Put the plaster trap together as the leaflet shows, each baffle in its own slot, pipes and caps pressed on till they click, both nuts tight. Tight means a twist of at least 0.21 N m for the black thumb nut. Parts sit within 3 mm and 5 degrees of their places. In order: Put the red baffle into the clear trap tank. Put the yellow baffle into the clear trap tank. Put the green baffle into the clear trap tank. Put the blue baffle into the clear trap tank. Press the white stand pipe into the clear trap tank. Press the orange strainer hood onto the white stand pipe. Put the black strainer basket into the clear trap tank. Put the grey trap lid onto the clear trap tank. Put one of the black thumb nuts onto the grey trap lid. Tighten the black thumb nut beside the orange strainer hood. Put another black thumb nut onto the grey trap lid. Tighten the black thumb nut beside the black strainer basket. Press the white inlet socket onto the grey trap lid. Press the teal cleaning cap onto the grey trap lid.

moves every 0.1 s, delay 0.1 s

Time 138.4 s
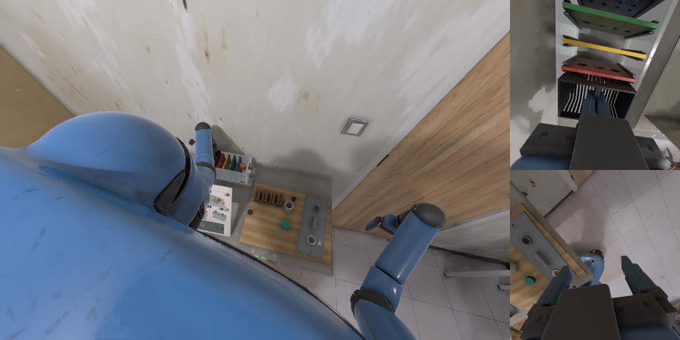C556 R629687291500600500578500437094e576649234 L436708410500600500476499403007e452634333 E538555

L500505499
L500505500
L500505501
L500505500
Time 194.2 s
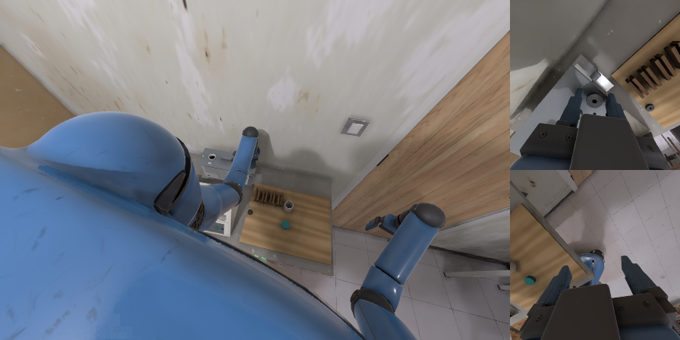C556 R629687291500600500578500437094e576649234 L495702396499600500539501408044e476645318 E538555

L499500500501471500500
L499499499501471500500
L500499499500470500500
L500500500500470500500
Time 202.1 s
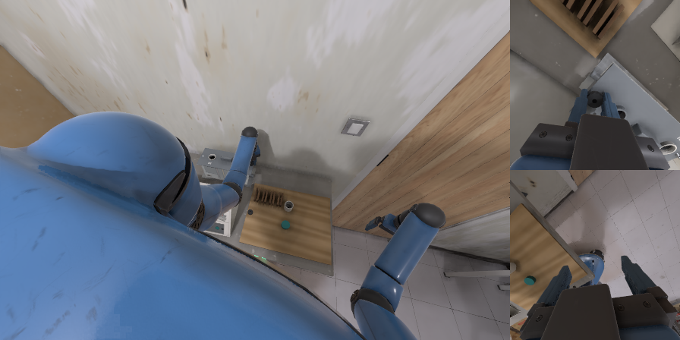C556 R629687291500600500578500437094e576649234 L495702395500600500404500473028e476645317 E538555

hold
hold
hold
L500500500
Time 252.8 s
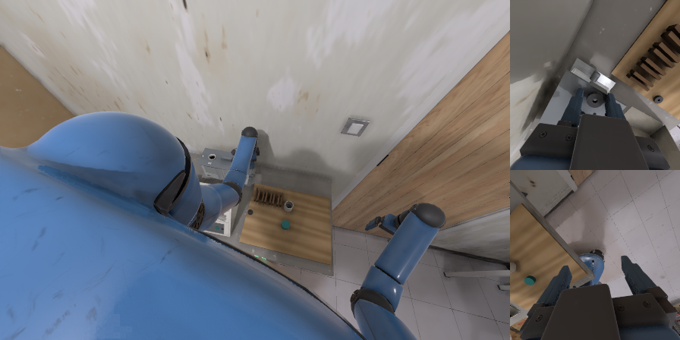C556 R629687291500600500578500437094e576649234 L495703396501600500522500403042e476645318 E538555

L500500500500470500500
L500499500500470500500
L500499500500471500500
L500500500500471500500
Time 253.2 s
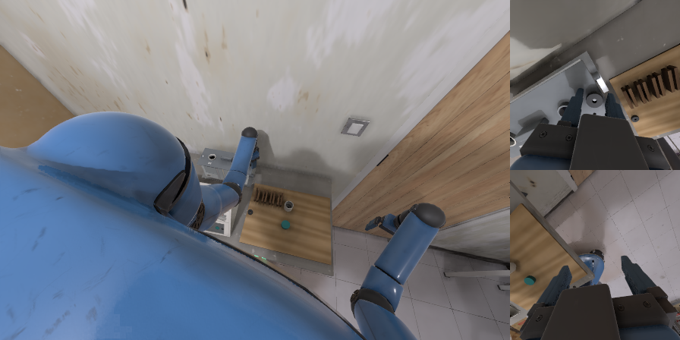C556 R629687291500600500578500437094e576649234 L495703396501600500564500423042e476645317 E538555

L499500500500470500500
L499500500500470499500
L500499500500470499500
L500499500500470500500
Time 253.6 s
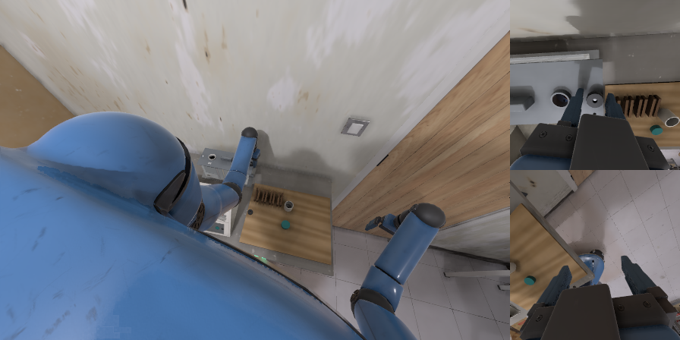C556 R629687291500600500578500437094e576649234 L494703395501600500594499465042e475645317 E538555

L500499500500470500500
L501500500500470500500
L500500500499470500500
L500500500500476500500
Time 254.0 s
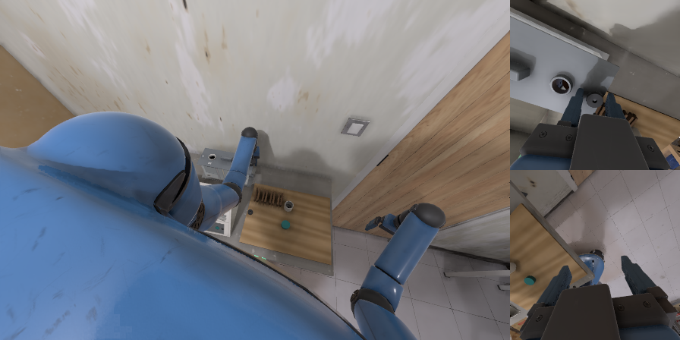C556 R629687291500600500578500437094e576649234 L495703395501600501599499511042e476645317 E538555

L500500500500489500500
L500500499
L500499499500500500500
hold
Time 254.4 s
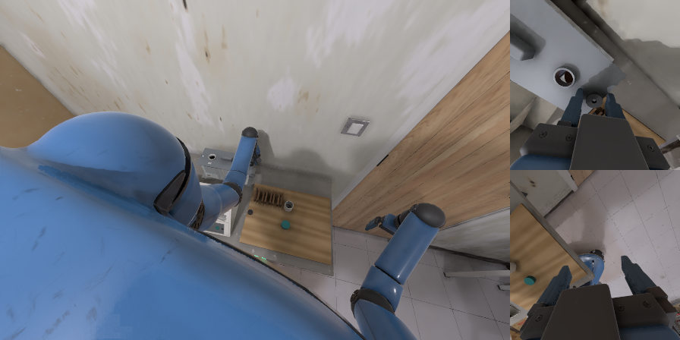C556 R629687291500600500578500437094e576649234 L495703395501600500596499527042e476645317 E538555

hold
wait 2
L499500500500500500496
hold
L500499500
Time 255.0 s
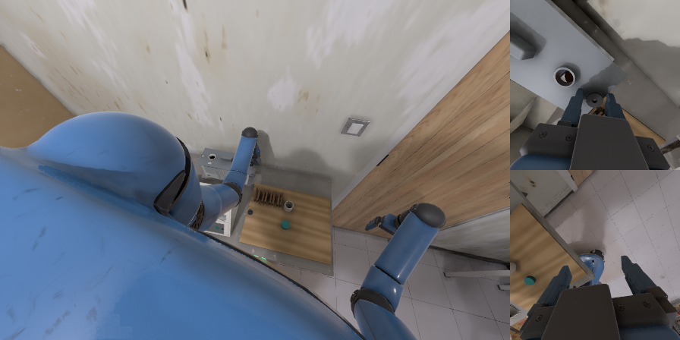C556 R629687291500600500578500437094e576649234 L494703395501600500596499527042e476645317 E538555

hold
hold
L500500500500500500496
hold
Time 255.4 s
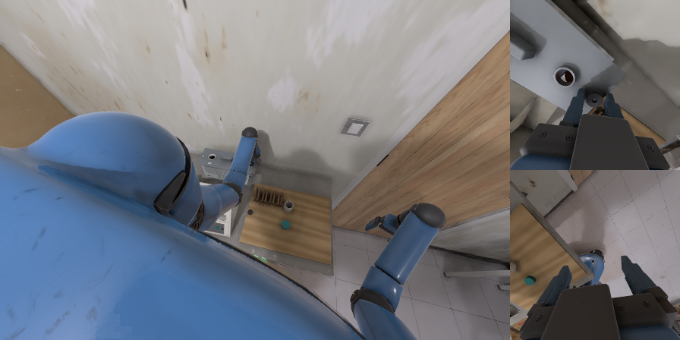C556 R629687291500600500578500437094e576649234 L495703395501600500596499527034e476645317 E538555

L500500500500500500496
hold
L500499499500500500496
hold
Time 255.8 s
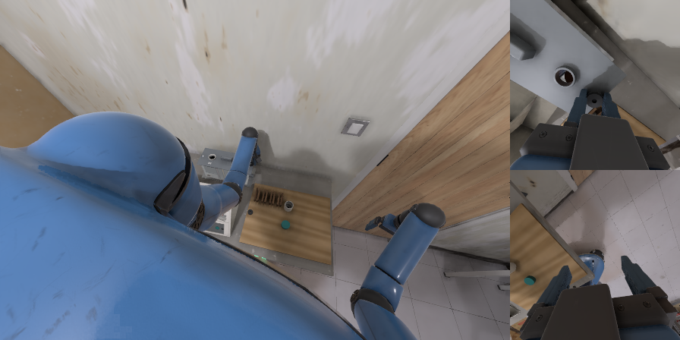C556 R629687291500600500578500437094e576649234 L494703395501600500596499527028e476645317 E538555

L500499500500500499496
hold
L500499500500500500496
hold
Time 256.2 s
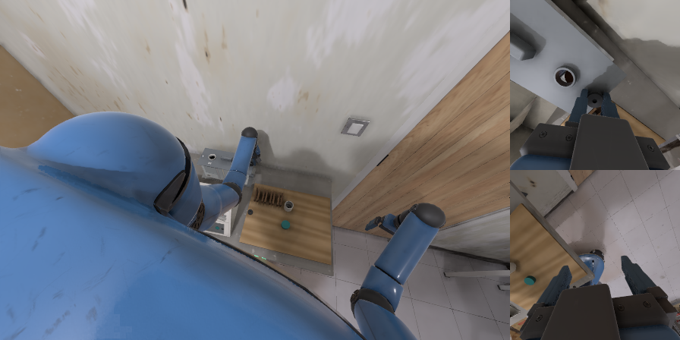C556 R629687291500600500578500437094e576649234 L494703395501600500596499527027e476645317 E538555

L500499500500500500505
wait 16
L500499500500507500500
L500499500500523500500
L500499500501535500500
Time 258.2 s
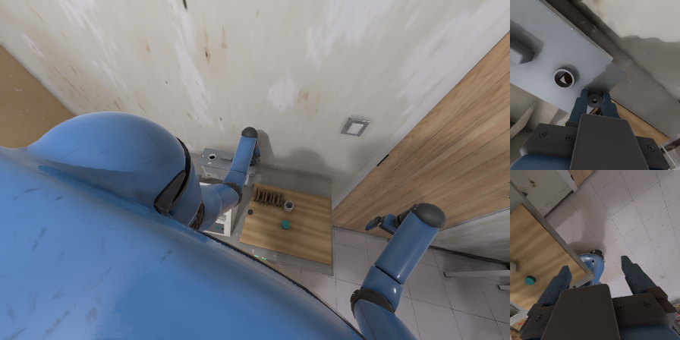C556 R629687291500600500578500437094e576649234 L495703395501600500598499517027e476645317 E538555

L500499500501538500500
L500499500501539500500
L500499500500539500500
L500499500501538501500
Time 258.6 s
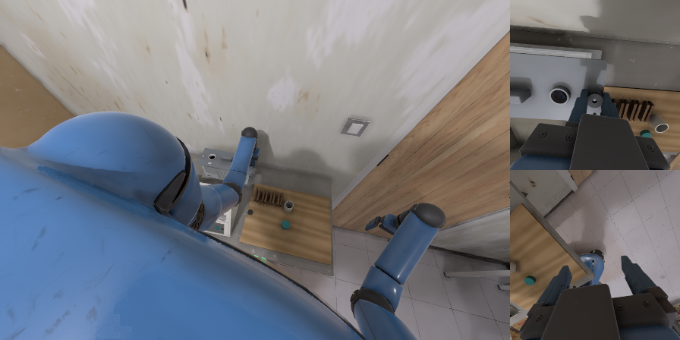C556 R629687291500600500578500437094e576649234 L495703395501600500591499459027e476645317 E538555

L500499500501538500500
L500500499500539500500
L500500499500539500500
L500500499500539500500
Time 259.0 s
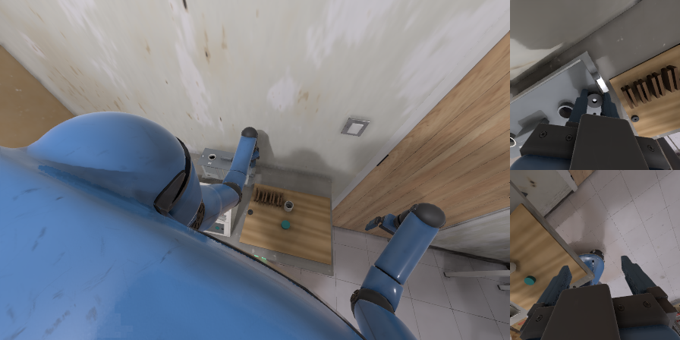C556 R629687291500600500578500437094e576649234 L495703396501600500553499415027e476645317 E538555

L500500499501539500500
L500500500501538500500
L500500500501538501500
L500500500501539501500
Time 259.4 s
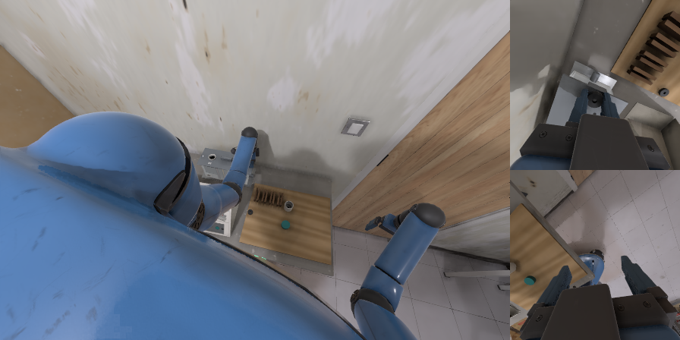C556 R629687291500600500578500437094e576649234 L495703395501600500496500400027e476645317 E538555

L500499500500539500500
L500499499500538500500
L500499499500539500500
L500499499500539500500
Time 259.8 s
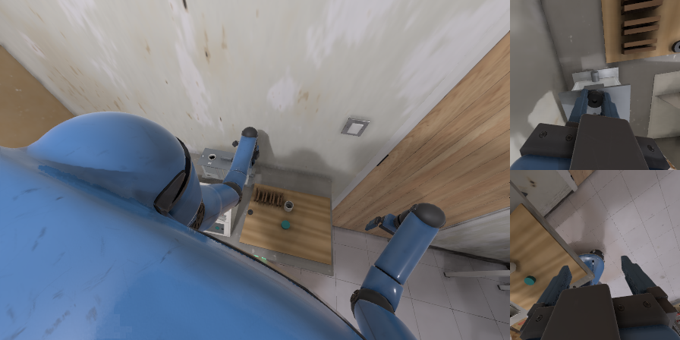C556 R629687291500600500578500437094e576649234 L495703395500600500440500420027e476645317 E538555

L500499500501538500500
L500499500501538500500
L500499500500531500500
L500499500500516500500
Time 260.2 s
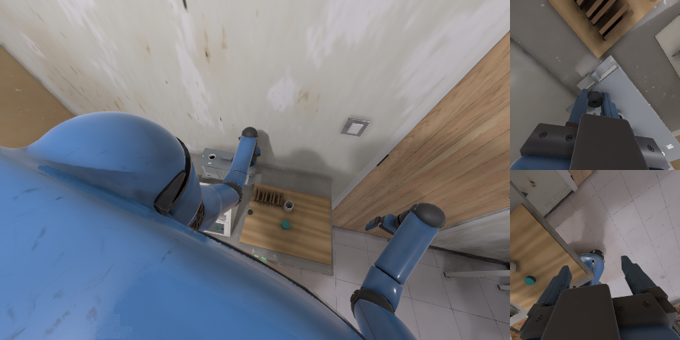C556 R629687291500600500578500437094e576649234 L495703395500600500405500469027e476645318 E538555

hold
hold
L500500500500500500515
hold
hold
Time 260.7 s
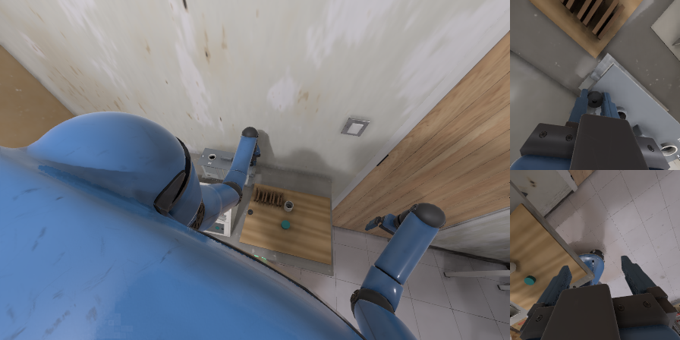C556 R629687291500600500578500437094e576649234 L495703395500600500404500473027e476645318 E538555

hold
hold
hold
hold
hold
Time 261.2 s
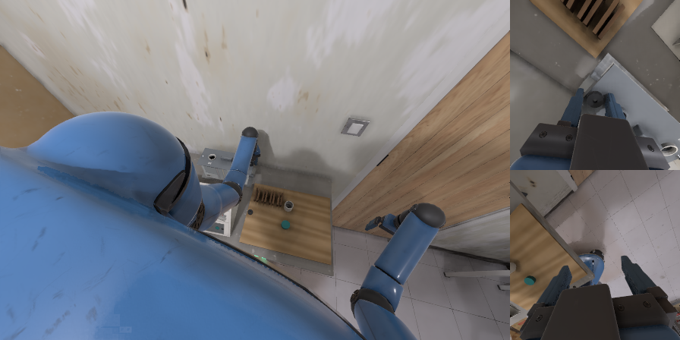C556 R629687291500600500578500437094e576649234 L495703395500600500404500473042e476645318 E538555

hold
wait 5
L500499499500494500500
L500499499500482500500
L500500500500473500500
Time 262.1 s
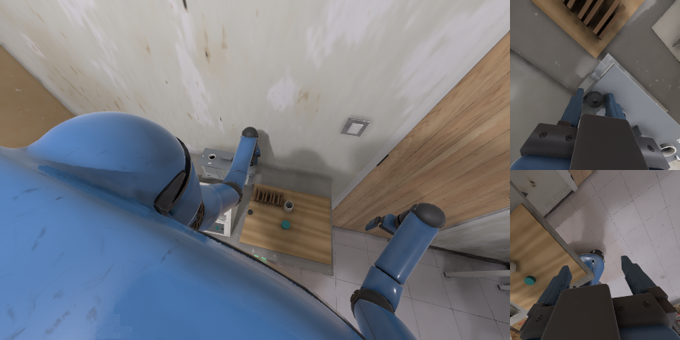C556 R629687291500600500578500437094e576649234 L495703395500600500405500469042e476645318 E538555

L500500500500470500500
L500499500500470500500
L499499500500471500500
L499500500500470500500
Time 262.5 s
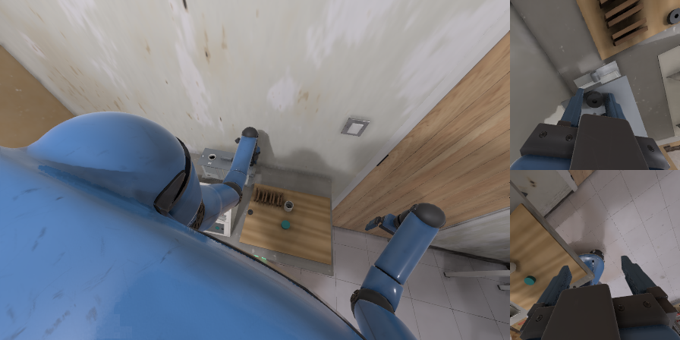C556 R629687291500600500578500437094e576649234 L495703395500600500427500431042e476645318 E538555

L500500499500470500500
L500500499500470500500
L500499500500470499500
L500499501500470499500
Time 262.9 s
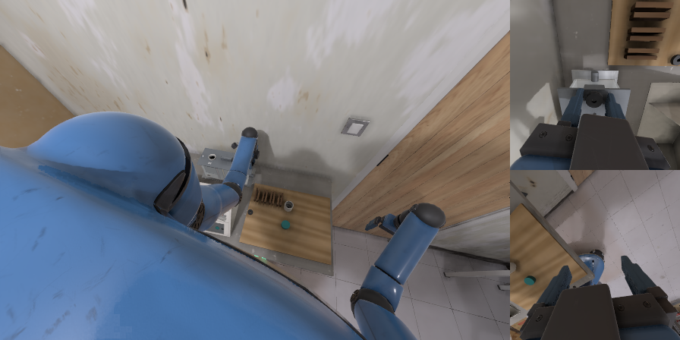C556 R629687291500600500578500437094e576649234 L495703395500600500466500406042e476645317 E538555

L500500500500470500500
L500500500500471500500
L500500500499471500500
L500499500499470500500
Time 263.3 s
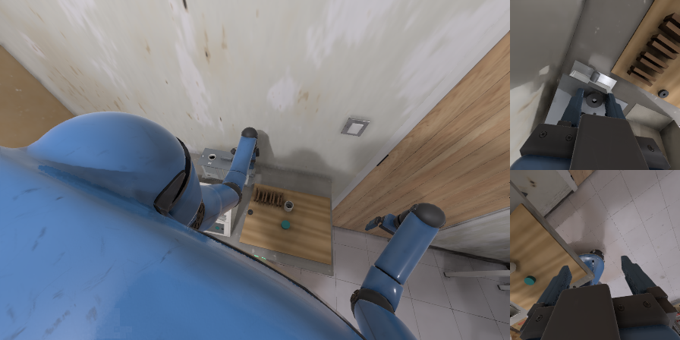C556 R629687291500600500578500437094e576649234 L495703395501600500511500401042e476645317 E538555

L500499500500470500500
L500500500500470500500
L500500500500470500500
L500500500500470500500
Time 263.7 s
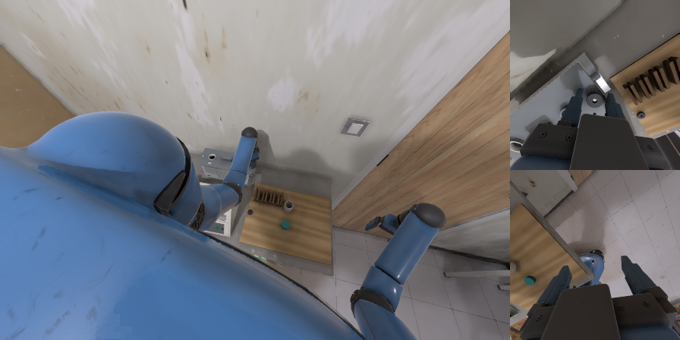C556 R629687291500600500578500437094e576649234 L495703396501600500555499416042e476645317 E538555

L500500500500470500500
L500499500500470500500
L500499499500471500500
L500500499500471499500
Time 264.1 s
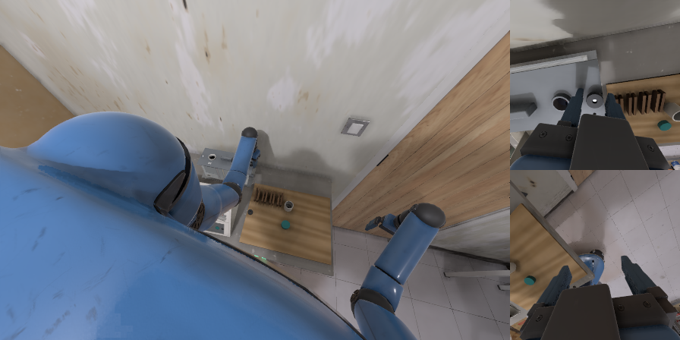C556 R629687291500600500578500437094e576649234 L495703396501600500587500450042e476645317 E538555

L500500500500470499500
L499499500500470500500
L499499500500470500500
L500500499500470500500
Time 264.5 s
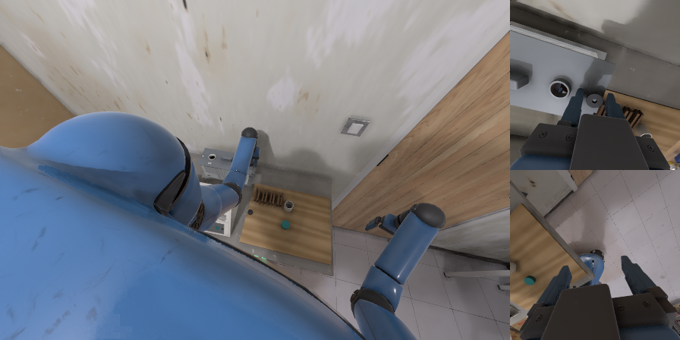C556 R629687291500600500578500437094e576649234 L494703395501600501600499494042e476645317 E538555

L500500500500476500500
L500500500500488500500
hold
L500499500
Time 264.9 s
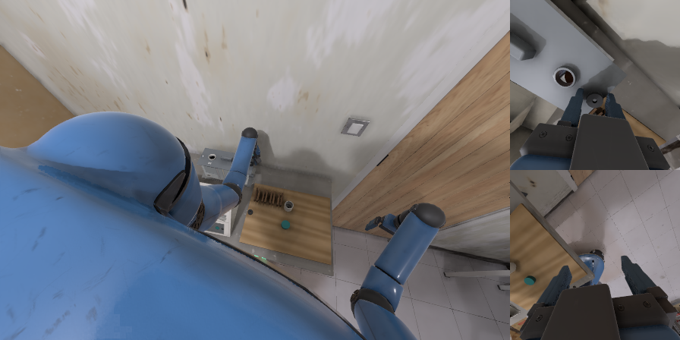C556 R629687291500600500578500437094e576649234 L494703395501600501596499527042e476645317 E538555

hold
hold
L500500500
hold
hold
L500500500500500500496
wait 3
L500499500500500500496
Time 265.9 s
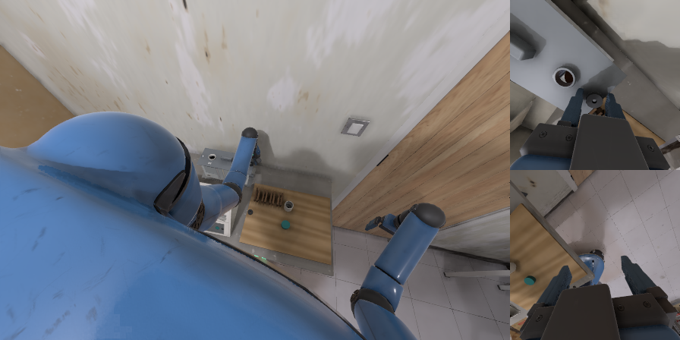C556 R629687291500600500578500437094e576649234 L495703395501600501596499527038e476645317 E538555

L500499500500500500496
L500499500500500500496
L500500499500500500496
L500500499500500500496
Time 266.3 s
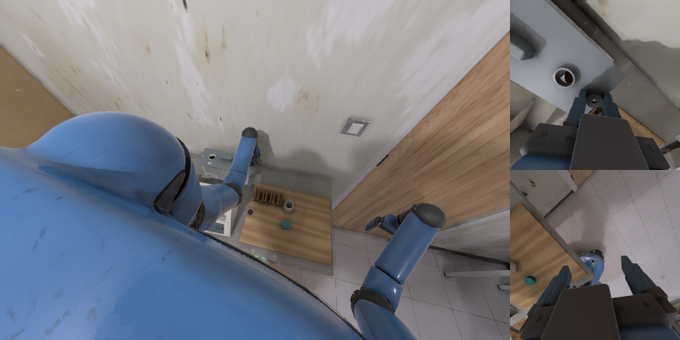C556 R629687291500600500578500437094e576649234 L495703396501600501596499527032e476645317 E538555

L500500500500500500496
L500500500500500500496
hold
L500500500500500500496
hold
L500500500500500500505
hold
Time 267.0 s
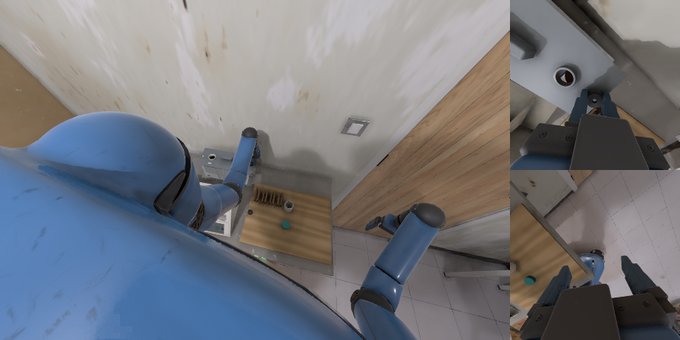C556 R629687291500600500578500437094e576649234 L494703395501600501596499527027e476645317 E538555

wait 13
L500500500500508500500
L500500500500523500500
L500500500500535500500
L500500500500534500500
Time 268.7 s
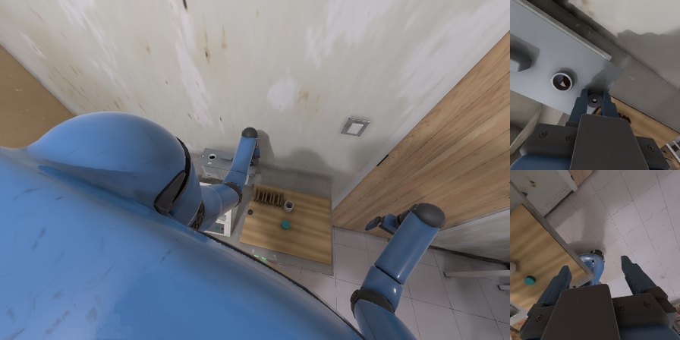C556 R629687291500600500578500437094e576649234 L494703395501600501600499505027e476645317 E538555

L500500500500493500505
L500500500500480500505
hold
L500500499500499500505
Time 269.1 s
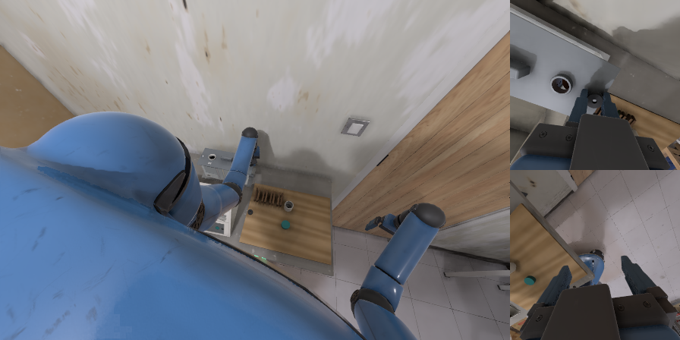C556 R629687291500600500578500437094e576649234 L494703396500600501600500503027e476645317 E538555

hold
L500500500500500500515
hold
hold
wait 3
